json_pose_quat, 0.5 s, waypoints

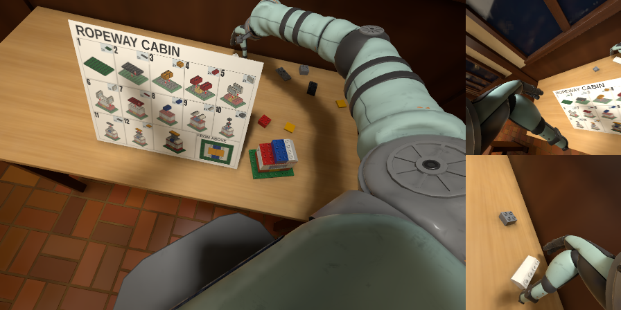R 686 -420 759, -1 1 -100, 100 -9 -1, 81, tips 13 -9 103, 18 88 104, 4 88 105. L 468 3 1178, 0 0 -100, -100 0 0, 81, tips 13 10 103, 18 -89 104, 3 -90 105. Base. Head -30 55. Camera 162 -38 1269, 31 -29 -91, -49 -87 11
{"right": {"position": [0.686, -0.420, 0.759], "rotation": [0.006, -0.737, -0.676, 0.001], "gripper": 0.081, "thumb": [0.013, -0.009, 0.103], "index": [0.018, 0.088, 0.104], "middle": [0.004, 0.088, 0.105]}, "left": {"position": [0.468, 0.003, 1.178], "rotation": [0.001, -0.707, 0.707, 0.000], "gripper": 0.081, "thumb": [0.013, 0.010, 0.103], "index": [0.018, -0.089, 0.104], "middle": [0.003, -0.090, 0.105]}, "base": [0.000, 0.000, 0.000], "head": [-0.524, 0.960]}

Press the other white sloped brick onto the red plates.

{"right": {"position": [0.692, -0.419, 0.746], "rotation": [0.002, -0.738, -0.675, 0.000]}, "left": {"rotation": [0.000, -0.707, 0.707, 0.001]}, "head": [-0.522, 0.959]}
